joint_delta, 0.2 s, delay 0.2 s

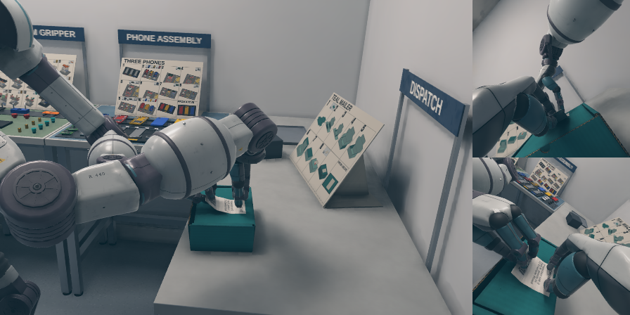R joints 76 25 -54 78 85 -78 -50, 761 -12 955, 0 0 -100, 0 100 0, 22, tips 22 37 153, 30 79 155, 6 79 154. L joints 50 28 -69 116 -47 -76 80, 679 -19 956, 79 3 -62, -62 -2 -79, 0, tips 21 -49 152, 30 -65 153, 5 -66 153. Torso joints 515. Base. Camera 761 -1023 1447, -1 93 -36, 100 3 4

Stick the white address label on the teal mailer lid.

R486499499493495512487501t500500500i500500500m500500500 L501500501499502501500500t501489496i499509497m500504498 B500500500
